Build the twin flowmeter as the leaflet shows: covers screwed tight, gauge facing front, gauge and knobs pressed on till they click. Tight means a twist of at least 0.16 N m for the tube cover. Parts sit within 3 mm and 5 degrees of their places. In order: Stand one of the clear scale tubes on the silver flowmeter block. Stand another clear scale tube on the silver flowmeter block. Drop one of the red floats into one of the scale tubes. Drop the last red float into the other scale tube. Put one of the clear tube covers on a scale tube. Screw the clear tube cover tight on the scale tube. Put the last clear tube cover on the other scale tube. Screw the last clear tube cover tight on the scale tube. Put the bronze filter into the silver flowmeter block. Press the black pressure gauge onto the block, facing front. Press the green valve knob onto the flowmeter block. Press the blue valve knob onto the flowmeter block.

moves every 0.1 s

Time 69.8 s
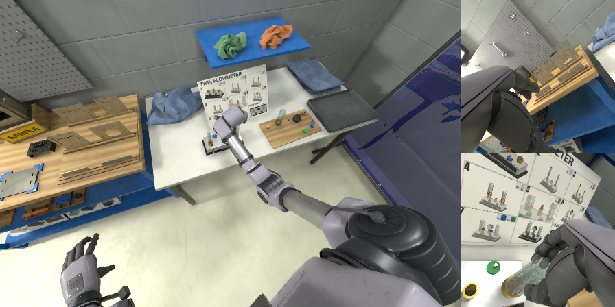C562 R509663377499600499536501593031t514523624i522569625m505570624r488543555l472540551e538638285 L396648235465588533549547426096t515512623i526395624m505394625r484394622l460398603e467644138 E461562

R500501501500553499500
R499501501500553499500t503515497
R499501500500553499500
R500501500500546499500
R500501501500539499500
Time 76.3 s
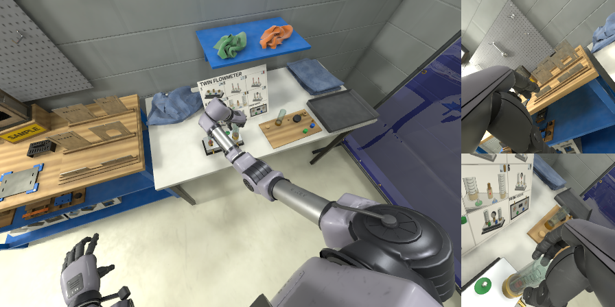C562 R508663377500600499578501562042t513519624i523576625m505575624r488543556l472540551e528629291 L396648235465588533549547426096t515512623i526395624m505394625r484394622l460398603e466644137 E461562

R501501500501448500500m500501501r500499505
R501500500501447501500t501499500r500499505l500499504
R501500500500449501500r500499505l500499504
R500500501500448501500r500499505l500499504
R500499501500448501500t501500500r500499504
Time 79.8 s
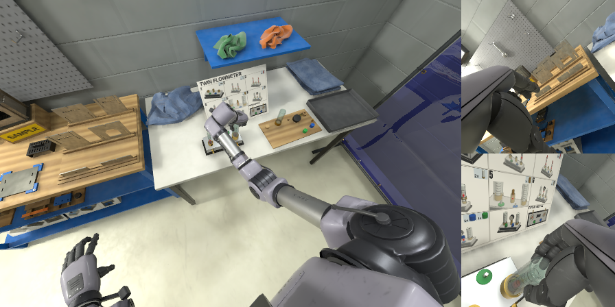C562 R509663377499600500571501570031t515522624i522569625m505568625r488542556l472540552e530632289 L396648235465588533549547426096t515512623i526395624m505394625r484394622l460398603e467644138 E461562

R498500500500551499500
R498500500500544499500t504514497l500500499
R498500501499538500500t503511498i499494499m500495499r500501499
R498500501499533500500t502506499i500496499m500497499
R498500501499520500500t501502500i500499500m500499500r500499500l500500501
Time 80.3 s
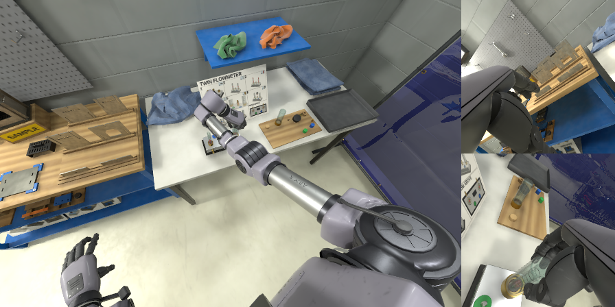C562 R509664377500600500600500498031t515524624i523570626m505570625r488543556l472540551e518608304 L396648235465588533549547426096t515512623i526395624m505394625r484394622l460398603e466644137 E461562

Rt500499500i500500499m500499500r500499501
R499500500i500501500m500499500
R499500500500496500500t500499500m500500499
R498500501500483500500t500499500i500501500
R499500500500471501500t500496500i500503500m500503500
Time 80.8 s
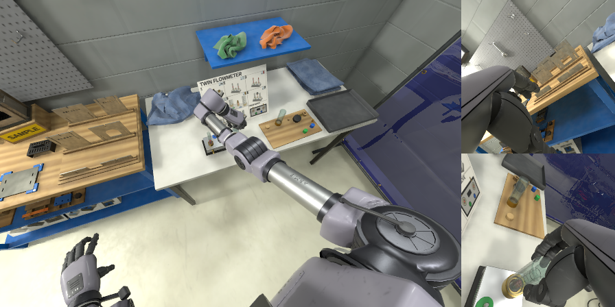C562 R509663377500600500600500503035t514522624i523572626m505573625r488542557l472540552e519610303 L396648235465588533549547426096t515512623i526395624m505394625r484394622l460398603e466644137 E461562

R500501499500464500500t500495500i501505500m500504500r500499503l500499502
R500501500500456500500m500505500r500499505l501498504
R500501500500451500500i500502500m500503500r500499505l501498505
R501501499500448500500m500500499r500499505l500499504
R501500499500448500500m500499500r500499504l500499503
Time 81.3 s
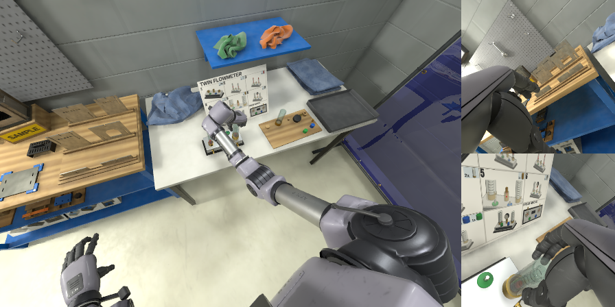C562 R509664377499600499565501576044t514518624i523576626m505577625r489541562l473538557e531633288 L396648235466588533549547426096t515512623i526395624m505394625r484394622l460398603e466644137 E461562

R500499500501448500500r500499503
R500500500501447500500r500500502
R501501499500447500500l500500501
R501500500500447501500
R500499501500448501500
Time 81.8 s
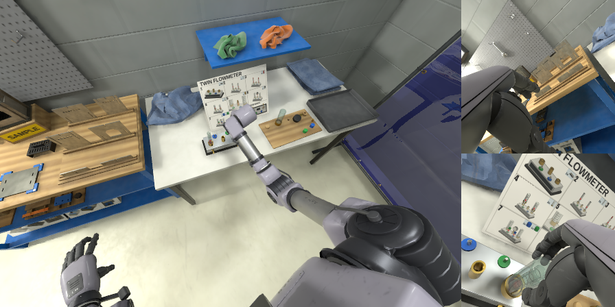C562 R509664377501600500472500596044t514517624i523576626m505576625r489540566l473537559e552641285 L396648235466588533549547426096t515512623i526395624m505394625r484394622l460398603e466644137 E461562

R500500501500448501500
R501500500499448501500
R501499500499447501500
R501499501499448501500
R500499501499448501500t501502500i500497500m500498500
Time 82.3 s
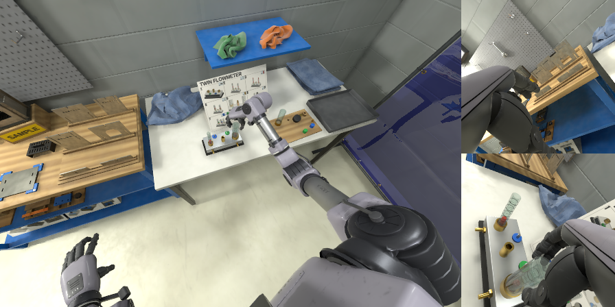C562 R509664377501600500405501530044t514517624i523576626m505576625r489540566l473537560e564632300 L396648235465588533549547426096t515512623i526395624m505394625r484394622l460398603e466644137 E461562

R500499501499448501500t501505500i499494500m500495500
R500499501499453501500m500495500
R500498500499471501500t500505500i500495500m500495500
R500499499499490500500t500501500i500498500m500499500
Rt501512497i499493498m500495498r500500499l500500499
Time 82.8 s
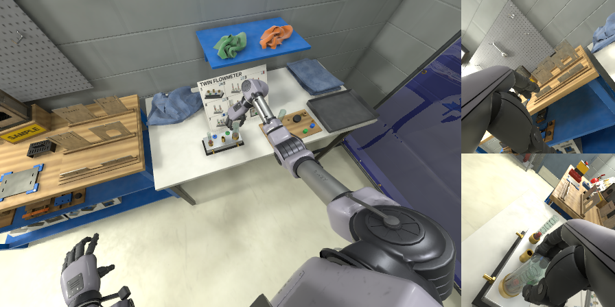C562 R509664377500600500406500466034t515521625i523571626m505570625r489540566l473537560e554618312 L396648235465588533549547426096t515512623i526395624m505394625r484394622l460398603e467644137 E461562

Rt502523493i499488496m500491496r500500497l500500497
Rt503526492i499486496m500489496
Rt503524493m500491497r500500497
R499499500500505500500t503519495i499488497m500492498r500500497l500500498
R499499500500524500500t503515497i499490498m500494499l500500498
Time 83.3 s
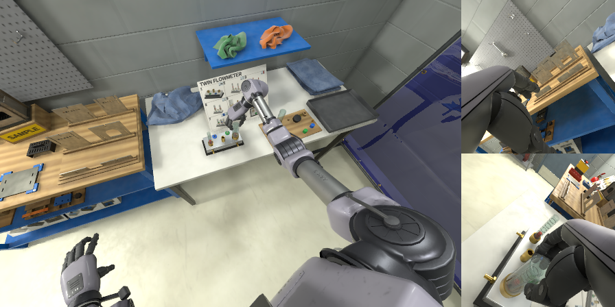C562 R509664377500600500405500469030t514524624i523570625m505568624r489540562l473537556e554619311 L396648235465588533549547426096t515512623i526395624m505394625r484394622l460398603e466644137 E461562

R500500500500543500500t503515497i499491498m500495499r500500497l500500498
R500500499500550500500t502513497m500497499r500501497l500500498
R499500500500552500500i499492498l500501498
R499500500501553501500r500501498l500501498
R498500500501552501500r500501498l500501498
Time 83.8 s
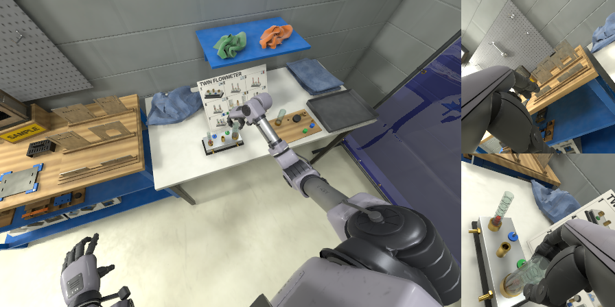C562 R509664377500600499417501556031t515523624i523569625m505568625r488541558l473538553e564635295 L396648235466588533549547426096t515512623i526395624m505394625r484394622l460398603e466644137 E461562

R498500500501552500500
R498500500500552499500
R498500500500553499500t503516497m500496499r500501499l500501499
R498500501500553499500
R498500501500552499500t504517497l500501499
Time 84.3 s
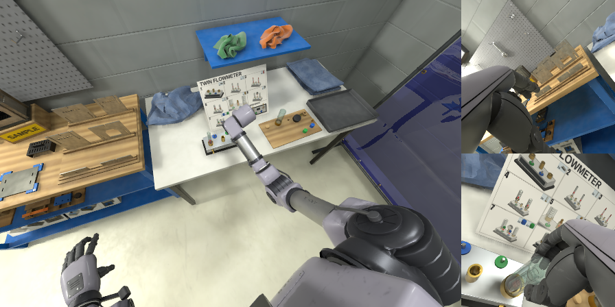C562 R509664377499600499501501600031t514522624i522569625m505568624r488543556l472539551e546640284 L396648235465588533549547426096t515512623i526395624m505394625r484394622l460398603e467644138 E461562

R497500501500553499500t505516497
R497500501500552498500l500501500
R497500501500551498500t505515497i499494499m500497499
R498500501500551499500t505514497
R498500502500551499500t505513497
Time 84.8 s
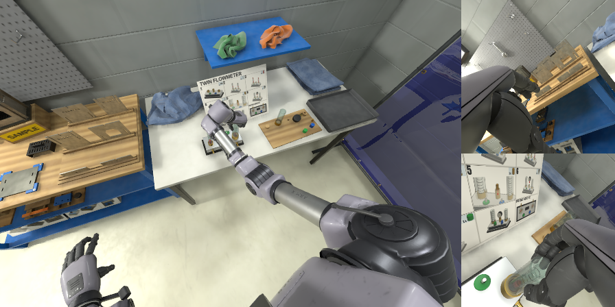C562 R509664377499600500584501554031t514523624i522569625m505569625r488543556l472540551e527628292 L396648235465588533549547426096t515512623i526395624m505394625r484394622l460398603e467644138 E461562

R498499502499545499500t505512497
R499499501499539499500
R499499501499532500500t503508498i500495499m500496499
R499499501499519500500t501502500i500499500m500499500
Rt500499500i500501500m500501500
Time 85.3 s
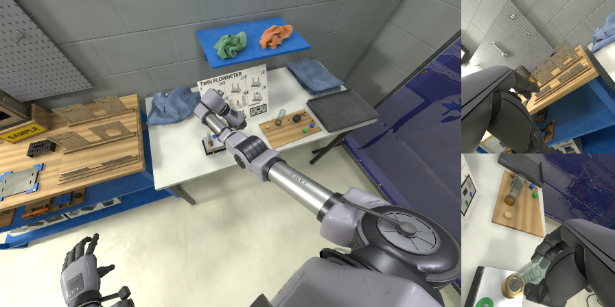C562 R509664377500600500600500493032t514523624i523570625m505570625r488543556l472540551e518605305 L396648235465588533549547426096t515512623i526395624m505394625r484394622l460398603e467644137 E461562

Rt500499500
R499500500500496500500t500499500
R499500500500483500500t500499500i500501500m500501500
R499500500500471500500t500496500i500503500m500503500
R500501499499464500500t500496500i500504500m500503499
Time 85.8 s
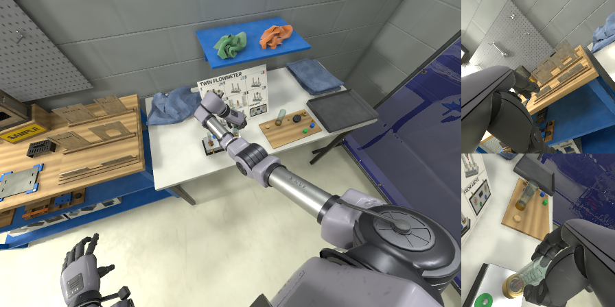C562 R509664377500600500599500515036t514521624i523572625m505573625r488543556l472540551e520615300 L396648235465588533549547426096t515512623i526395624m505394625r484394622l460398603e466644137 E461562

R500501499499456500500
R501501500500450500500m500501500r500499502l500499502
R501500499501449500500r500498506l500499504
R501500499501448500500t501499500r500497507l500499504
R500500500500448500500r500498506l500499505
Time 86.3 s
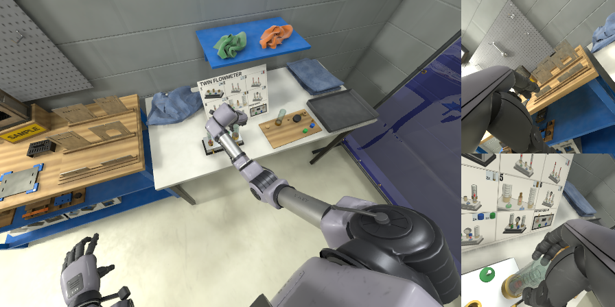C562 R509664377500600500549500587042t514518624i523575625m505575625r489541561l472539554e534636286 L396648235466588533549547426096t515512623i526395624m505394625r484394622l460398603e466644137 E461562

R500500500500448500500r500499505l500499504
R500500500500448501500m500501500r500500503l500499504
R500501500500448501500l500499502
R501500501500447501500
R501500501500447501500
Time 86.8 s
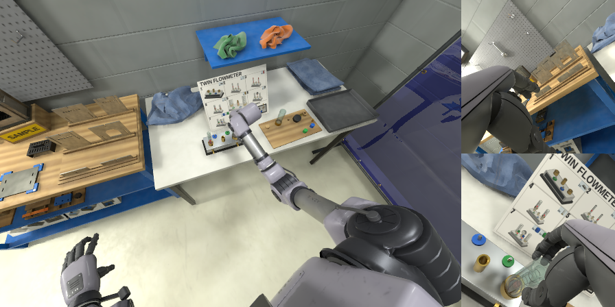C562 R509664377501600500455500589043t515518624i523575625m505576625r489540565l473538559e556640287 L396648235466588533549547426096t515512623i526395624m505394625r484394622l460398603e466644137 E461562

R500500501499447501500
R499500501499448501500
R500500501499448501500
R501499500499448501500t500502500i500498500m500499500r500500501
R501499500499448501500t500505500i500495500m500496500
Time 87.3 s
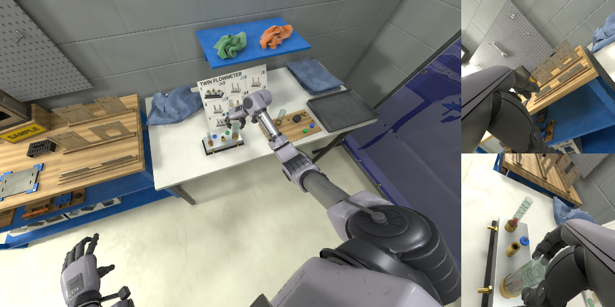C562 R509664377501600501401501510043t515518624i523575625m505576625r489540566l473538559e563629303 L396648235465588533549547426096t515512623i526395624m505394625r484394622l460398603e466644137 E461562

R500499501498454501500
R499498500498472501500t500504500i500496500m500496500
R500498499499489500500t500503500m500496500
Rt500506499i500497499m500498499r500500499
Rt501518496i499491498m500493498r500500497l500500498
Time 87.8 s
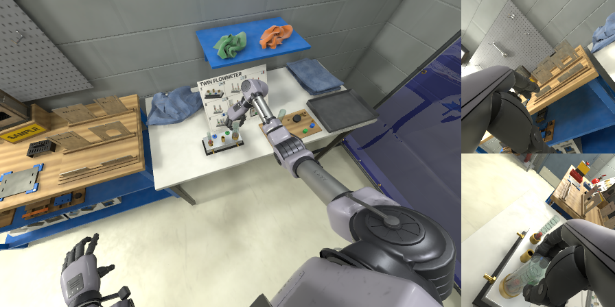C562 R509664377500600500406500466033t515522624i523571625m505570625r489540566l473538559e554618312 L396648235465588533549547426096t515512623i526395624m505394625r484394622l460398603e466644137 E461562

Rt503528491i499485496m500489496
Rt503528491i499484496r500500497l500500497
R499500500500505500500t504528491i499483495m500489496r500500497
R499500500500524500500t504525492i499484496m500490497r500500497l500500498
R500500500500543500500t504522494i499487497m500492498r500500497l500500498
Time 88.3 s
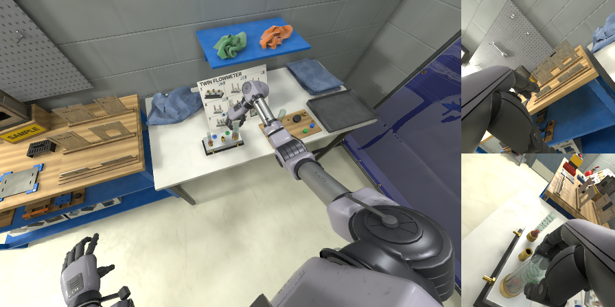C562 R509664377500600500402500481029t515524624i522569625m505567624r489540561l473538556e557622309 L396648235465588533549547426096t515512623i526395624m505394625r484394622l460398603e466644137 E461562

R500501499500551500500t503519495i499489498m500495499r500500497l500500498
R499501499500552500500t502515497i499491498m500496499l500501498
R498501499500552501500t502511498i499493499m500498500r500501497l500501498
R498501500501553501500t503508499i500494499m500499500l500501498
R498501499501553500500t503507499i500496499m500501500r500501499
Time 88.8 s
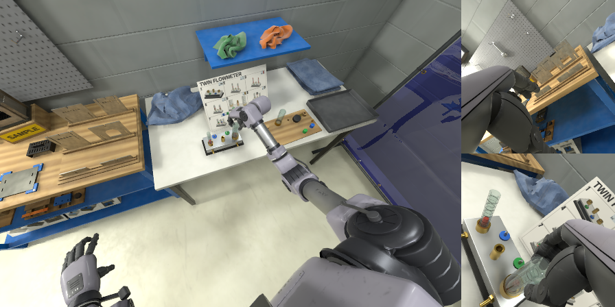C562 R509664377500600499429500570031t514522624i522569625m505567624r488541557l473539553e562638292 L396648235465588533549547426096t515512623i526395624m505394625r484394622l460398603e466644137 E461562

R498501499500554499500t503506499i500497499r500502500l500501499
R498501500500553499500t503505499m500502500r500501501l500500501
R498501500500553499500t503507499i500496499m500499500r500500502
R498501500500553499500t504513498i499494499m500497499r500500501l500500501
R498500500500553499500t504518496i499491498m500494498l500501499
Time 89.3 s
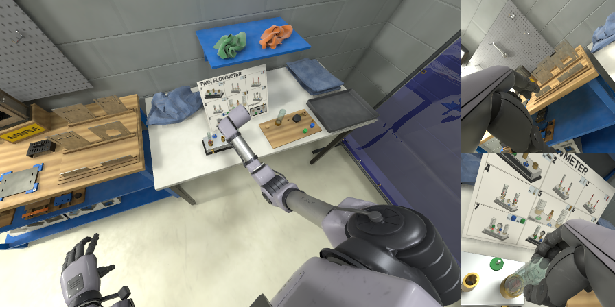C562 R509664377499600499520501598032t514522624i522569625m505568624r488542558l473539553e541639284 L396648235465588533549547426096t515512623i526395624m505394625r484394622l460398603e467644138 E461562

R497500500501553499500t505520495r500501498
R497501501500553499500t505519496i499490498m500494499
R497501501500552499500t505517496i499491498m500495499l500500499
R498500501500550499500t505516497
R498500501499542499500t505514497i499492498m500496499
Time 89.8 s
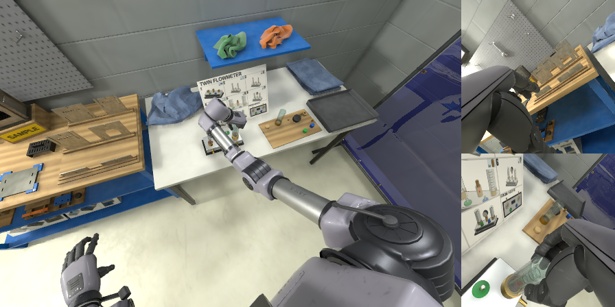C562 R509664377499600500593501537030t513523624i522569625m505568625r488543556l472540551e524623295 L396648235465588533549547426096t515512623i526395624m505394625r484394622l460398603e467644138 E461562

R498501502499536499500t506512498i499493499
R498501502500532500500t505509498i499494499m500497499
R498500502500521500500t502503500i500498500m500499500
R499499501500508500500t500499500i500499500m500499500
Ri500500499m500499500
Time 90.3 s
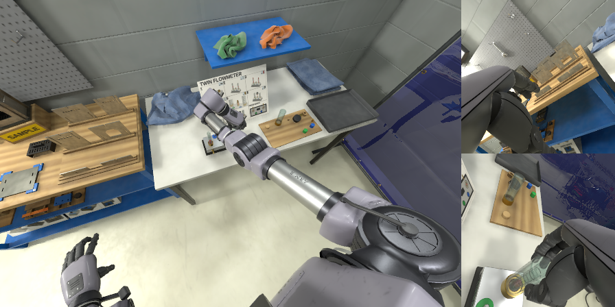C562 R509664377500600500600500492032t513523624i523571626m505570625r488543556l472540551e517604306 L396648235465588533549547426096t515512623i526395624m505394625r484394622l460398603e466644137 E461562

R499500501499498501500t500499500m500500499
R499500502499486501500t500499500i500501500
R499500501500473500500t500497500i500502500m500502500
R500501498500467500500t501495500i500505500m500504500r500499502l500499502
R500501499500460500500t501496500m500505500r500499505l500499504
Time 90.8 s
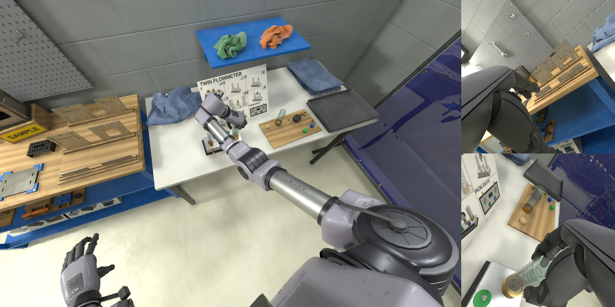C562 R509664377499600500597501525039t513520624i523573625m505573625r488542557l472540551e522619298 L396648235465588533549547426096t515512623i526395624m505394625r484394622l460398603e466644137 E461562

R500500500500453500500t501498500i500502500m500504500r500498506l501498505
R500500499500448500500m500501500r500498506l500499505
R501500499501447500500t501500500r500499505l500499504
R501500500501447500500l500500503
R501500500500447500500
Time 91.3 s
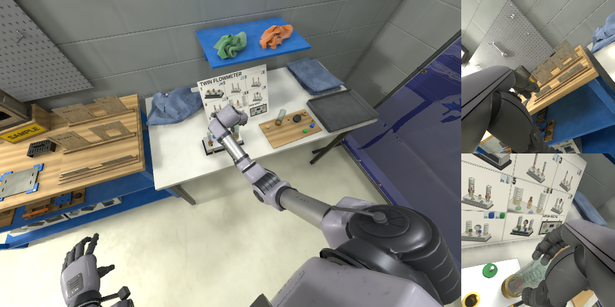C562 R509664377500600499536501593043t515518624i523575625m505576625r489540565l473538559e537638285 L396648235466588533549547426096t515512623i526395624m505394625r484394622l460398603e466644137 E461562

R500500501500449500500
R500500501500448501500
R500500500500448501500
R501500500500447501500
R500500500500447501500
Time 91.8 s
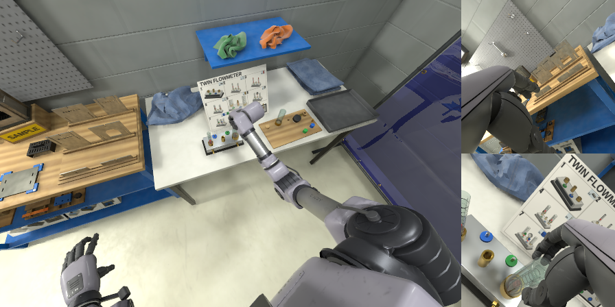C562 R509664377501600500442501582043t515518624i523575625m505576625r489540566l473538559e559640289 L396648235466588533549547426096t515512623i526395624m505394625r484394622l460398603e466644137 E461562

R500499501499448501500
R500499501499448501500
R500499501499448501500t500501500
R501499501499448501500t500504500i500496500m500496500
R500499501499449501500t500505500
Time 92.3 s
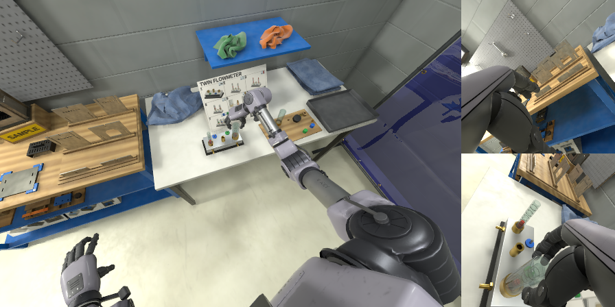C562 R509664377501600501400501498041t515519624i523575625m505575625r489540566l473538559e561626306 L396648235465588533549547426096t515512623i526395624m505394625r484394622l460398603e466644137 E461562

R499499500498465501500i500495500m500496500
R499499499498486501500t500504500i500501500m500496500
R501500498t500504499i500499500m500499500
Rt501513498i500495499m500496499r500500498l500500498
Rt502516496i499492498m500495498r500500497
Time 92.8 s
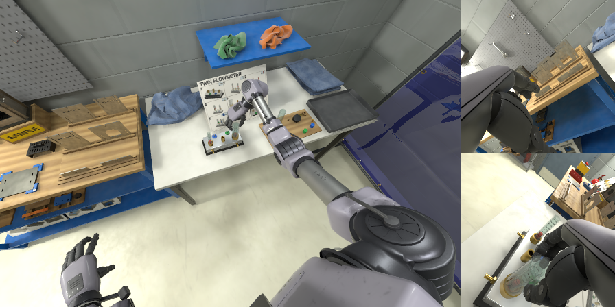C562 R509664377499600500406499466033t514523624i523571625m505570625r489540565l473538559e554618312 L396648235465588533549547426096t515512623i526395624m505394625r484394622l460398603e466644137 E461562

Rt502513497l500500497
R499500499500501500500t502517496i499492498m500494498r500500497
R499500500500517499500t503519495i499491498m500493498r500500497l500500498
R499500500500538499500t503523493i499490498m500492497l500500498
R499500499500549500500t504527491i499488497m500491497r500500497l500500498
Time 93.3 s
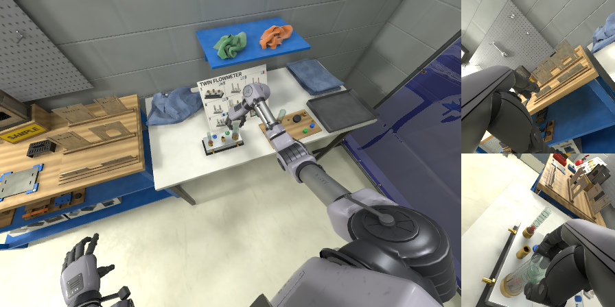C562 R509664377501600500400501494030t514524624i523570625m505569624r489540560l473538555e560625307 L396648235465588533549547426096t515512623i526395624m505394625r484394622l460398603e466644137 E461562

R499499500500551501500t504528491i499487497m500490497l500501498
R498499500501552501500t505530490i499484496m500487496r500501497l500501498
R498500500501552500500l500501498
R498500500501552500500m500488496r500501498l500501498
R498500500501551500500
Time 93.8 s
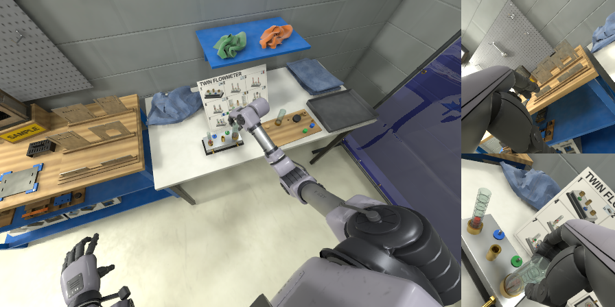C562 R509664377500600499438501578029t513524624i522569625m505568624r488541557l473539552e561639290 L396648235465588533549547426096t515512623i526395624m505394625r484394622l460398603e466644137 E461562

R497500501500552500500
R497500501500553499500r500502499l500501499
R497500501500552499500
R497499501500549499500
R497499501501534499500
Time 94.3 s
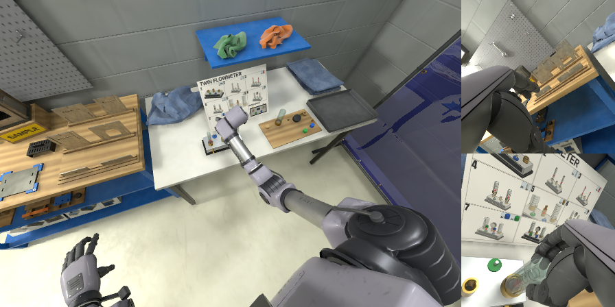C562 R509664377499600499530501595029t511524624i522569625m505568624r488543555l472540551e539639284 L396648235465588533549547426096t515512623i526395624m505394625r484394622l460398603e467644138 E461562

R498499501501514499500t509531489
hold
Rt512531489
R498499502
R498499502500509499500
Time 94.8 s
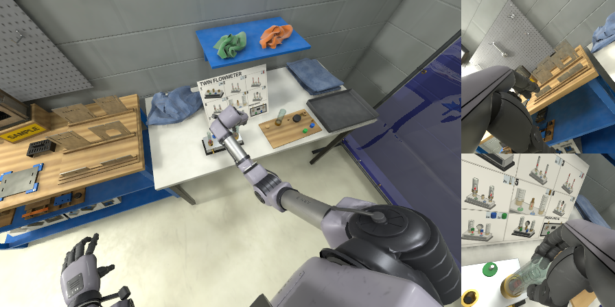C562 R509664377500600500541500591029t510524624i522569625m505568625r488543555l472540551e537637285 L396648235465588533549547426096t515512623i526395624m505394625r484394622l460398603e466644138 E461562

R498499502500521500500
R498499502499527500500t512531489
R499499501499527500500
R499499501500519499500
R499499501500508499500
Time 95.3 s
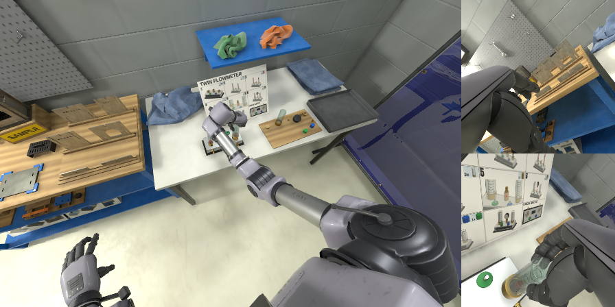C562 R509664377500600500573500569029t510525624i522568625m505569625r488543555l472540551e529631289 L396648235465588533549547426096t515512623i526395624m505394625r484394622l460398603e467644137 E461562

R500499500t513531489m500486495
hold
hold
Rt514531489
hold
R501499501
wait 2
R500499501500501500500t512527492i499488497m500488496
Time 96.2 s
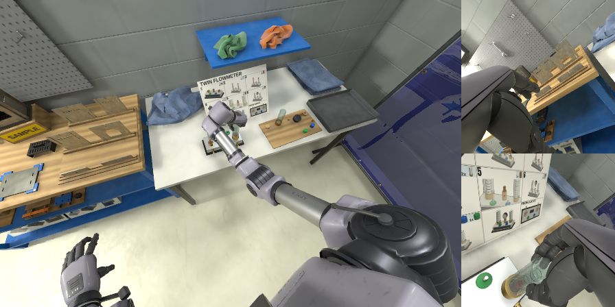C562 R509664377500600500573500568029t512525624i522568625m505569625r488543555l472540551e529631289 L396648235465588533549547426096t515512623i526395624m505394625r484394622l460398603e466644137 E461562

R500499500500500500500t506512498i499495499m500495499
R501499500500500500500t499500500i500501500m500500501
R501499501500499500500t500499500m500501500
R500499500500499500500i500501500
R500500500500499500500t501501499i500501500m500501499
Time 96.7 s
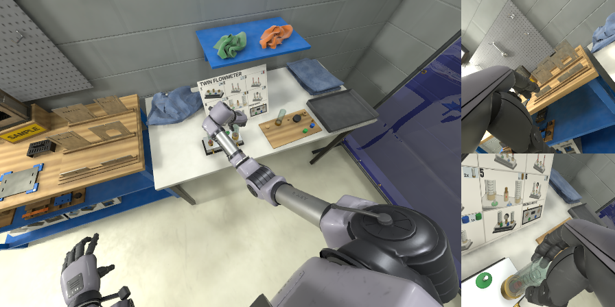C562 R509664377500600500571500570034t511522624i523570625m505571625r488543555l472540551e530631289 L396648235465588533549547426096t515512623i526395624m505394625r484394622l460398603e466644137 E461562

R500500500t501499500i500502500m500502500
Rt501494500i501506500m500506500r500499502l500499502
Rt503491500i501510500m500509500r500499505l501498505
Rt503492500m500508500r500499505l501497506
Rt502496500m500504500r500499505l500498505
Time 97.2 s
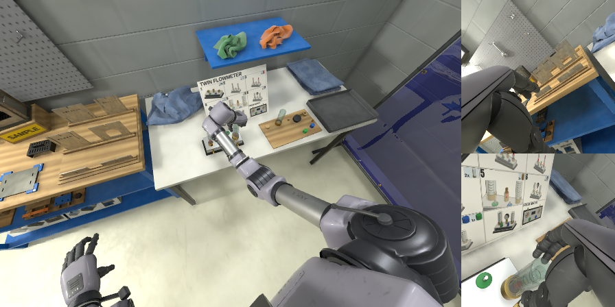C562 R509664377500600500571500570052t514513624i523580625m505580625r488542560l473538556e530632289 L396648235465588533549547426096t515512623i526395624m505394625r484394622l460398603e466644137 E461562

Rt501499500r500499505l500500504
Rr500499504
R500501499r500499503l500500502
Rr500499502
hold
hold
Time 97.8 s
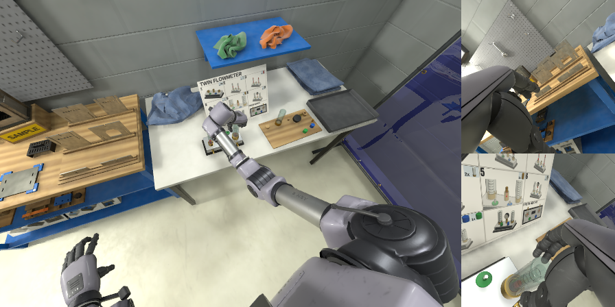C562 R509664377500600500571500570053t515513624i524580625m505580625r489540566l473537560e530632289 L396648235465588533549547426096t515512623i526395624m505394625r484394622l460398603e466644137 E461562

R499491501
R499481500
R500475501500499500500
R504475502500498500500
R516477508500496500500
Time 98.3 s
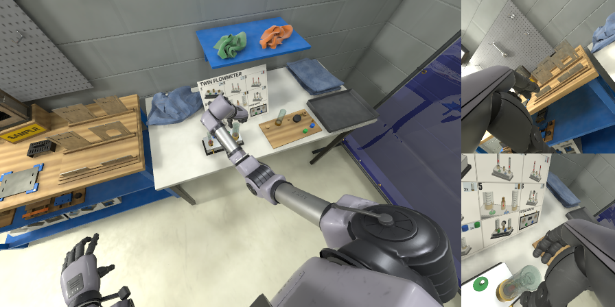C562 R509654377500600500570500571053t515513624i524580625m505580625r489540566l473537560e529630290 L396648235465588533549547426096t515512623i526395624m505394625r484394622l460398603e466644137 E461562

R528481515500495500500
R539487520500494499500
R544495522500493499500
R546501522500493500500
R547504522500493500500
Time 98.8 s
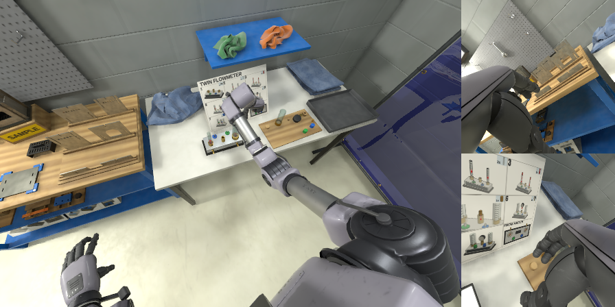C562 R530649387500600500561500579053t515513624i524580625m505580625r489540566l473537560e546631298 L396648235466588534549547426096t515512623i526395624m505394625r484394622l460398603e466644137 E461562

R547504522500492500500
R547504522500492500500
R547504522501493500500
R547504523501493500500
R548506523500493500500
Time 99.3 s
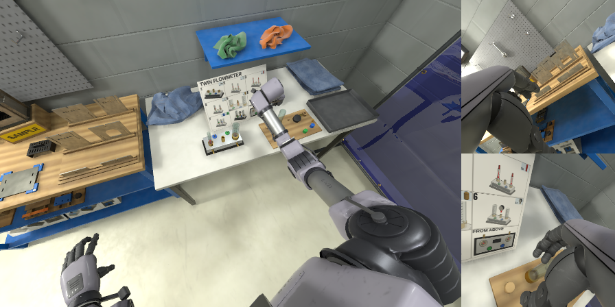C562 R556652400501600500549500587053t515513624i524580625m505580625r489540566l473537560e570628304 L396648235466588534549547426096t515512623i526395624m505394625r484394622l460398603e466644137 E461562

R548509524501493500500
R547514523501493500500
R542519519501494500500
R528522513501495500500
R513522506501496500500
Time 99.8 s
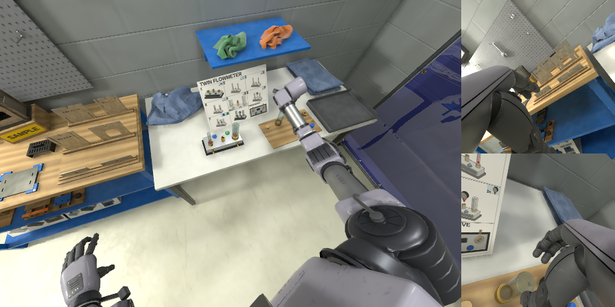C562 R579660411500600500538500593053t515513624i524580625m505580625r489540566l473537560e584621307 L396648235466588534549547426096t515512623i526395624m505394625r484394622l460398603e466644137 E461562

R504515501
R501506500
hold
hold
R499506497
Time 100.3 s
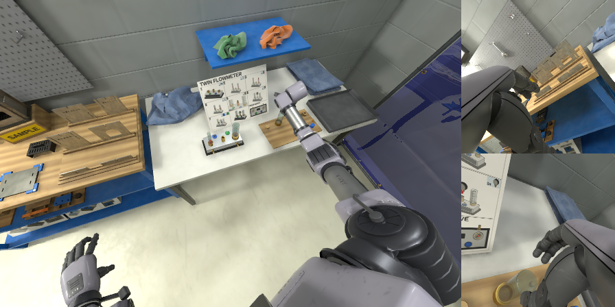C562 R580663411500600501536499593053t515513624i524580625m505580625r489540566l473537560e584622307 L396648235465588533549547426096t515512623i526395624m505394625r484394622l460398603e466644137 E461562

R500513495
R500517495
R499517498t500502500i500498500m500498500
R499515500t500506500i499495500m500495500
R500513500t500509500i499492500m500492500
